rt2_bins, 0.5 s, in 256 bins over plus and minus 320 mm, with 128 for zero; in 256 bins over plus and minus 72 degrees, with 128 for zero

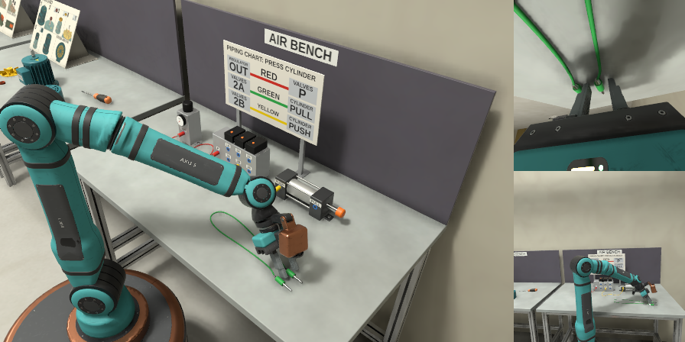R 476 -404 17, 7 -58 -81, 99 11 0, 32. Camera -26 -980 893, 46 66 -59, 83 -56 1

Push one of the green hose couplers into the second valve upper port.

0 128 128 133 128 128 128 255
